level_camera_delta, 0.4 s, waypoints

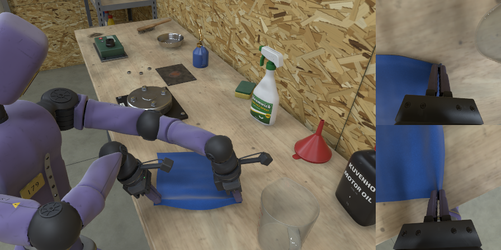R -87 627 515, 50 87 1, 3 0 -100, 4. L 128 629 521, 33 94 1, 2 0 -100, 3. Camera 659, 0 60 80, 100 1 0

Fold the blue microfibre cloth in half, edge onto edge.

R500488503503499500501 L500487504500500502497
